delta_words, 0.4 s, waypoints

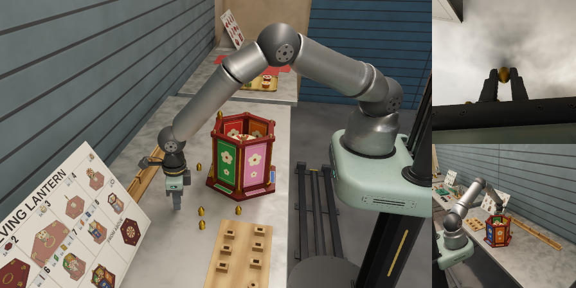R -120 666 759, 0 100 0, -5 0 100, 18. Base. Camera 1514, 0 52 86, 100 0 0

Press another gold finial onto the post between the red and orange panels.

R right 1 up 31 near 1 close 18 B500500500
